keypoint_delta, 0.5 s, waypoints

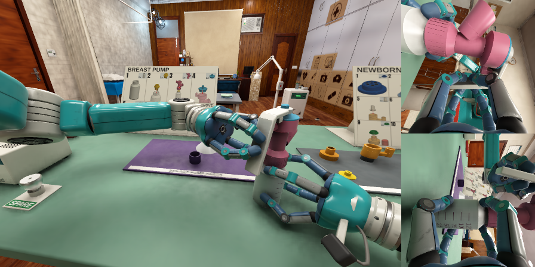R 145 198 248, -69 5 72, 48 -71 52, 64, tips 0 -43 122, 35 0 123, 0 34 123, -41 0 122. L 89 107 216, 64 0 -77, 65 -54 54, 11, tips 0 12 122, 12 0 122, 0 -13 122, -12 0 123. Base. Head 36 23. Camera 255, 0 39 92, 100 0 0

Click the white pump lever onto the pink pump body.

R500501500507490507493510492t500513498i477506493m507476492r520508496 L501506500492506495506495506t500485490i476500484m500523485r525500483 B500500500 E499500
